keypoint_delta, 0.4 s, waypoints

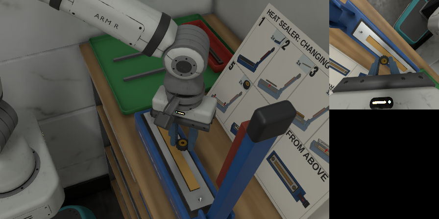R 31 588 502, 0 100 1, -93 -1 36, 27. Base. Camera 717, -1 70 71, 100 1 0

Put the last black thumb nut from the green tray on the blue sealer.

R526505414479499511526500485 B500500500
